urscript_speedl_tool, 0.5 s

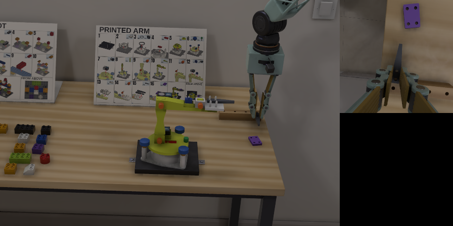R 351 959 1788, 0 100 0, -100 0 3, 15. Base. Camera 1813, 2 48 88, 100 -4 0

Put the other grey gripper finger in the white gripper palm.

speedl(in_tool([0.071, 0.042, -0.191, -0.01, 0.00, -0.39]), a=5)
rq_move(254)
set_base([0.000, 0.000, 0.000])
